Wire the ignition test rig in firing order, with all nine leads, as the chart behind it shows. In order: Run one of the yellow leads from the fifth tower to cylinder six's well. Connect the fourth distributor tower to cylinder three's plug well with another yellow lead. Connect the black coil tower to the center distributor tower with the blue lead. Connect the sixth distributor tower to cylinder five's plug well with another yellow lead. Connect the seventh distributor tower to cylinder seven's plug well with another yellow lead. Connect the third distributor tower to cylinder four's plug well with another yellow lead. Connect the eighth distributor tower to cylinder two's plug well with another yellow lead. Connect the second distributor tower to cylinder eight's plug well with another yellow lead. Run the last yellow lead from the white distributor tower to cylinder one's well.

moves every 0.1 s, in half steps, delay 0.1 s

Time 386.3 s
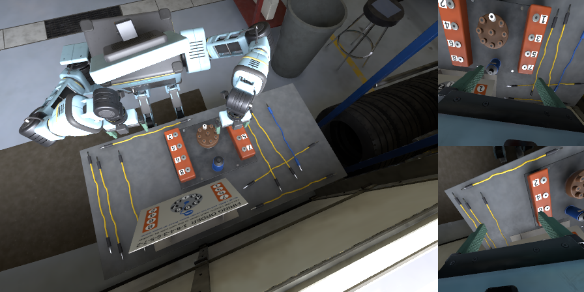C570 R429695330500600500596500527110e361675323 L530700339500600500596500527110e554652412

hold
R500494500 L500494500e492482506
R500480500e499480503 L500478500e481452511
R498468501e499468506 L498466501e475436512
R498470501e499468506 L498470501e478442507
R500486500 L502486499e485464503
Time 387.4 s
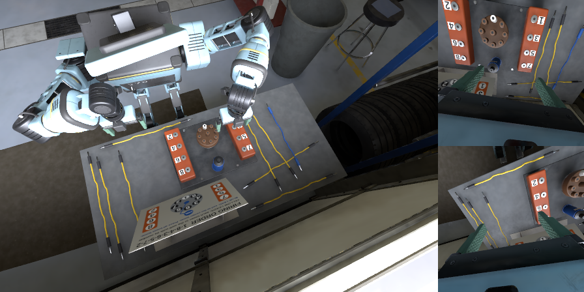C570 R429689330500600500596500527110e361669324 L530694339500600500596500527110e549639414

R502504499500504500460 L516496509489506495460
R506510498500510500460e498496501 L539490522471514486460
R509514499502514499460e493486504 L554488526457522479460
R509518503502516499460e490480507 L558492518446528474460
R510520500502520499471e493480507 L553500503444532471467
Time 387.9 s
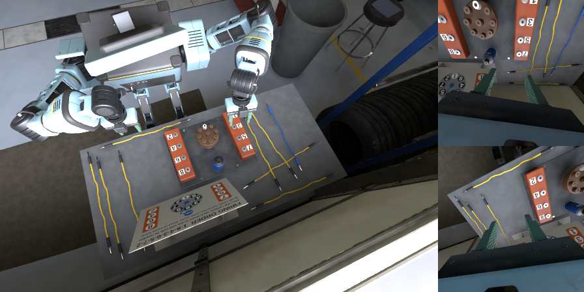C570 R431692330500600501598499517043e360667325 L541692343512594469599492513047e558645433

R511520498502520499500e494476509 L543504488444534468500
R512520497500520500500e497474509 L532504476446534464500
R512520499500522500500e502482506 L525500469446534459500
R512520499501522502500e506496501 L522498468446530457500
R513520498501522502500e509502499 L521498471450526454500
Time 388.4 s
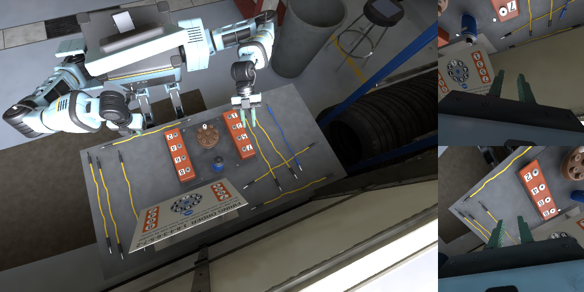C570 R434698330500600501600500497028e359662326 L549693337522559423591459494029e569672449

R516522499500524500500e511504498 L522498475452524450500
R517524500500526500500e513502498 L524498481455520444500
R516524502499526503500 L527502489460514438500
R517524503499526503500 L528506495465508434500
R518524505498526501500 L527506501471504433500
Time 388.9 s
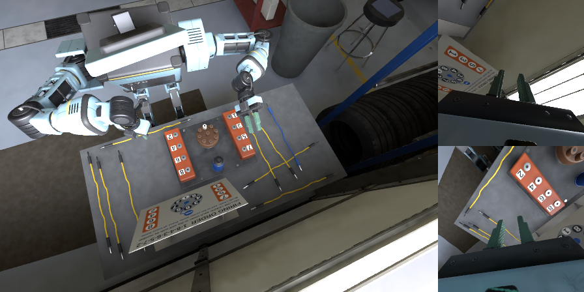C570 R438704330499600502596501473028e363663326 L556693333525511404556417505029e570700456

R517526503499528503500 L523504501476500429500
R518524505498528504500 L516498499478498428500
R519524506498528504500 L510486493481500429500
R519526506498530504500 L503474483482500427500
R519526506498530504500 L496464473484502426500
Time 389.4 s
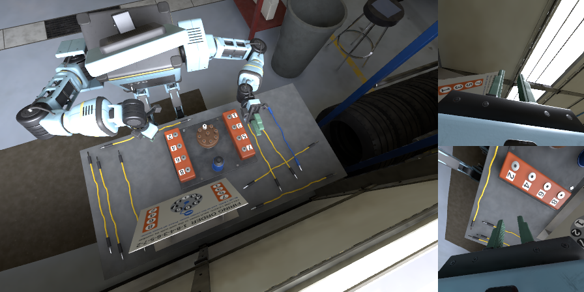C570 R443711331496600501585504448028e369664326 L559691331520475405493403524029e566716457

R518524505498528504500 L493456461488506429500
R518522505498528504500 L491454451492508428500
R518522505499526506500 L491452448498512426500
R516520506499524506500 L494452448505514429500
R514518507498522504500 L499454452511516430500
